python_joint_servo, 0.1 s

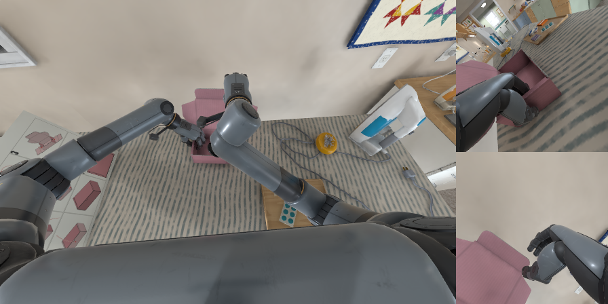R joints 17 16 -45 123 -36 -80 54, 545 -51 1187, 58 -6 -81, 81 -7 58, 34, tips 17 22 123, 26 72 125, 6 72 125, -15 72 121. L joints 41 46 -53 91 94 -64 -65, 525 109 938, 0 -1 -100, 17 99 -1, 5, tips 17 -39 122, 25 -60 124, 6 -60 124, -14 -59 121. Torso joints 814. Base. Head -5 59. Camera 116 -5 1553, 51 -4 -86, -8 -100 0
right.servo_j([0.292, 0.287, -0.790, 2.143, -0.636, -1.402, 0.945])
right.gripper.move(0.034)
right.move_thumb(0.017, 0.022, 0.123)
right.move_index(0.026, 0.072, 0.125)
right.move_middle(0.006, 0.072, 0.125)
right.move_ring(-0.015, 0.072, 0.121)
left.servo_j([0.714, 0.810, -0.932, 1.581, 1.644, -1.114, -1.127])
left.gripper.move(0.005)
left.move_thumb(0.017, -0.039, 0.122)
left.move_index(0.025, -0.060, 0.124)
left.move_middle(0.006, -0.060, 0.124)
left.move_ring(-0.014, -0.059, 0.121)
torso.move(0.814)
base.move(0.000, 0.000, 0.000)
head.move(-0.079, 1.032)

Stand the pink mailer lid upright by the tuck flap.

right.servo_j([0.294, 0.286, -0.788, 2.138, -0.633, -1.399, 0.946])
right.gripper.move(0.033)
right.move_thumb(0.017, 0.022, 0.124)
left.servo_j([0.714, 0.802, -0.938, 1.565, 1.643, -1.113, -1.135])
left.gripper.move(0.000)
left.move_thumb(0.018, -0.051, 0.118)
left.move_index(0.025, -0.051, 0.121)
left.move_middle(0.006, -0.059, 0.123)
left.move_ring(-0.014, -0.058, 0.120)
head.move(-0.077, 1.031)
